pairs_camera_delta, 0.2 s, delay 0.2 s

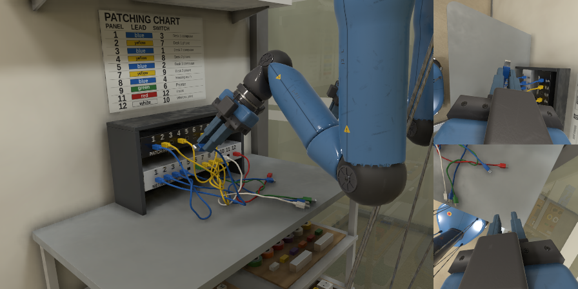R 380 -79 1176, -29 85 43, 14 -41 90, 24. L -22 -2 796, -66 72 21, -54 -65 54, 14. Base. Camera 437, -4 -97 -24

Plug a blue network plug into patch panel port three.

R: position x=+0 y=+0 z=+0 | L: position x=-10 y=-45 z=+48 rotation rx=-8.2 ry=+21.1 rz=+9.2 grip=-14
